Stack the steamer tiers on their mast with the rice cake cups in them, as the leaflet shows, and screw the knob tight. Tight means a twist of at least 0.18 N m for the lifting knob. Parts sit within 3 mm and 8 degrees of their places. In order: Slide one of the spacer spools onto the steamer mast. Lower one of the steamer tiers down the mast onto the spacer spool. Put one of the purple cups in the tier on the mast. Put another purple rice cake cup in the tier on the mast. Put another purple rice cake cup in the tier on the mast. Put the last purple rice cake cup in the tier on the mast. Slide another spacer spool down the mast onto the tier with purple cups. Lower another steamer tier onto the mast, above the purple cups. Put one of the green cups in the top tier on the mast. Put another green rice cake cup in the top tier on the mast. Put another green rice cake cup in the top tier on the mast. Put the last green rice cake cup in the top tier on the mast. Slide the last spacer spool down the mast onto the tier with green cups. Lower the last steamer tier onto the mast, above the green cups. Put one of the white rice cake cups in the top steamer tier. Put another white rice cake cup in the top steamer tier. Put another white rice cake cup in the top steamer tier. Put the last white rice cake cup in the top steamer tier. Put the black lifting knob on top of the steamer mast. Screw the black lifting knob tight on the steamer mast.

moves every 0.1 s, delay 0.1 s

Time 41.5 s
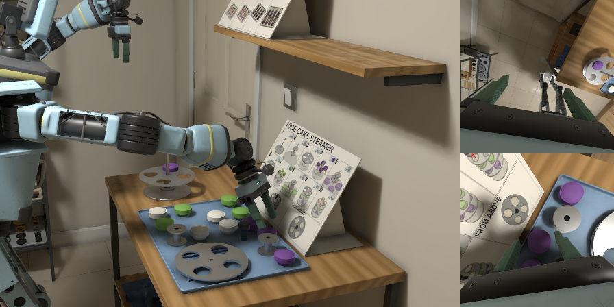C519 R531675599544587477452500412068e446604571 L397589773500600500548500412110e329569779

R500518499
R501515499
R501508500
hold
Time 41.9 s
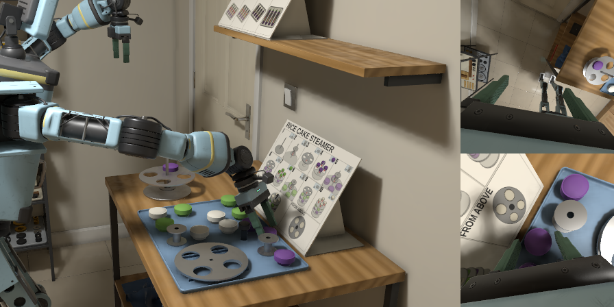C519 R531681599544587476452500412068e446606573 L397590773500600500548500412110e329569779

hold
R499501500500500500482
hold
R500500500
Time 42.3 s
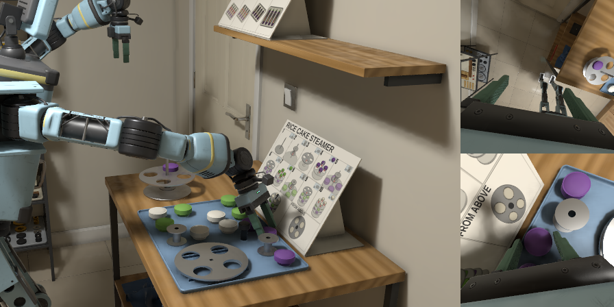C519 R531682599544587476452500412056e446607573 L397589773500600500548500412110e329569779

hold
R500499500
R500493500500500500496
R500486500
R500481500
